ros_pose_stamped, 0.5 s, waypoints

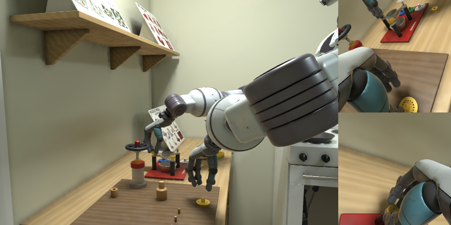R 845 -119 116, 0 2 -100, 95 -30 0, 17, tips 27 39 153, 34 75 154, 9 78 156. L 528 152 86, 0 1 -100, -85 53 0, 40, tips 21 -28 153, 34 -88 154, 9 -88 154. Base. Camera 281 1089 457, 37 -92 -12, -93 -37 -1
right_pose: {position: {x: 0.8446, y: -0.1189, z: 0.1164}, orientation: {x: -0.807, y: -0.591, z: -0.007, w: 0.008}}
right_gripper: {position: 0.0169}
right_thumb: {thumb_x: 0.0274, thumb_y: 0.0391, thumb_z: 0.1528}
right_index: {index_x: 0.0339, index_y: 0.0753, index_z: 0.1543}
right_middle: {middle_x: 0.0086, middle_y: 0.0775, middle_z: 0.1558}
left_pose: {position: {x: 0.5280, y: 0.1517, z: 0.0859}, orientation: {x: -0.485, y: 0.875, z: 0.003, w: 0.003}}
left_gripper: {position: 0.0397}
left_thumb: {thumb_x: 0.0213, thumb_y: -0.0279, thumb_z: 0.1532}
left_index: {index_x: 0.0336, index_y: -0.0877, index_z: 0.1544}
left_middle: {middle_x: 0.0092, middle_y: -0.0883, middle_z: 0.1542}
base: {forward: 0.0000, left: 0.0000, turn_left: 0.000}

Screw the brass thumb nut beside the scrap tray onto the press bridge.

right_pose: {position: {x: 0.8436, y: -0.1195, z: 0.1148}, orientation: {x: -0.807, y: -0.591, z: -0.005, w: 0.008}}
right_gripper: {position: 0.0329}
right_thumb: {thumb_x: 0.0232, thumb_y: 0.0316, thumb_z: 0.1529}
right_index: {index_x: 0.0331, index_y: 0.0847, index_z: 0.1544}
right_middle: {middle_x: 0.0085, middle_y: 0.0863, middle_z: 0.1545}
left_pose: {position: {x: 0.5281, y: 0.1512, z: 0.0860}, orientation: {x: -0.480, y: 0.877, z: 0.005, w: 0.004}}
left_thumb: {thumb_x: 0.0214, thumb_y: -0.0283, thumb_z: 0.1533}
left_index: {index_x: 0.0336, index_y: -0.0860, index_z: 0.1543}
base: {forward: -0.0001, left: -0.0001, turn_left: 0.000}
